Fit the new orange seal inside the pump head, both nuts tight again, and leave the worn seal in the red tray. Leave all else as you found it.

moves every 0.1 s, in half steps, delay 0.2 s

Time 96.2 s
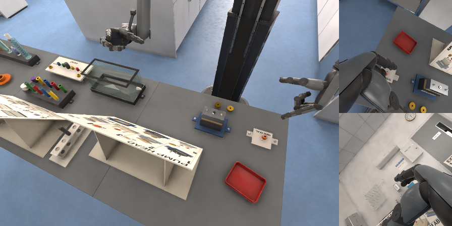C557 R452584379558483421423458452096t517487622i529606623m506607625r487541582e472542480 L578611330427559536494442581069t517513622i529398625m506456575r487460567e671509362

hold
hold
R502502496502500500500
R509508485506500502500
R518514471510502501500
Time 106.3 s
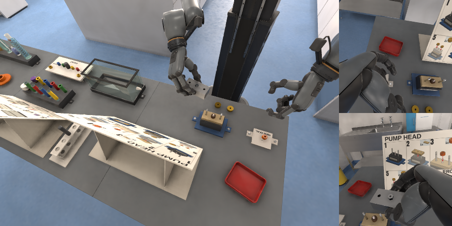C557 R508609346556573461443500418031t517521624i526569625m506569625r486542556e504560472 L566614330445574539511460591025t517481608i527423611m506456575r487460567e665514354

R456498531500510500500t504530491i499484496m500486495 L454506505479530487500t500495499i500502499m500500499r500500499
R481496513500506500500t504528492i499485496 L454506503479528487500t500501500i500503500m500500501r500500501
R494496504t504526492i499486496m500487495 L454508503477528488500i500503499m500500501r500500501
Rt504524494i499487497m500488496 L452508505477528488500t500496499i499507498m500500498r500500498
Rt504523494i499488497m500489496 L452506505479528487500t500499500i500501500m500499500r500500499
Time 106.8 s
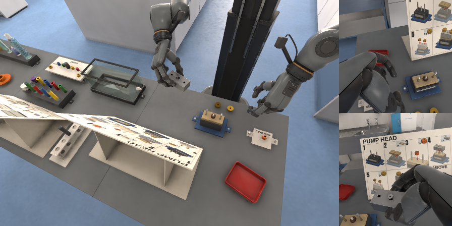C557 R494609355552573455435500424032t517521624i526569625m506570625r486542556e503557482 L553616331465587534532477592017t517477608i526430609m506457575r487460567e656521346

Rt504524494 L452506505479528487500t501496499i500504500m500500499r500500499
L452506505477528488500t500502500i500498501m500500501r500500501
Rt504530491i499485496m500486495 L452506507477528488500i500498501e448518475
Rt504534489i499483495m500484494 L452506507477528488500
Rt504535487i499482494m500484493 L452506505479528487500
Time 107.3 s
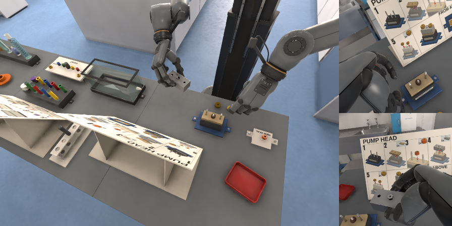C557 R494609355552573456435500424032t517521624i526569625m506569625r486542556e503557482 L541619332483596521554491584014t518475607i526433608m506456574r487460566e644528341

Rt505535488 L452508505479528487500
L454510507479526489500
Rt505534489 L462518507483522491500
Rt505532489i499484495m500485494 L476534504489516493500
Rt505529491i499486496m500487495 L488542503494508496500
